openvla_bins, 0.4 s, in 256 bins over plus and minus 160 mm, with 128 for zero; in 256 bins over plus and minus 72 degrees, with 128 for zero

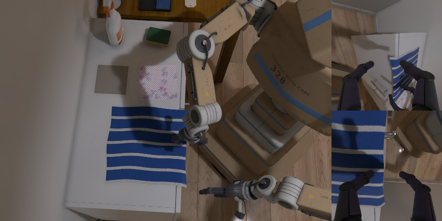R 88 121 1343, -2 34 94, 100 6 0, 59, tips 0 -38 146, 0 38 147. L 157 291 1256, -69 22 70, -73 -27 -63, 60, tips 0 39 146, 0 -38 147. Camera 1331, 0 -35 -94

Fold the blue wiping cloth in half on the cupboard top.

138 90 142 129 104 137 120 128 127 128 128 128 128 114 123 145 128 128 128 122 128 128 128 128 128 128
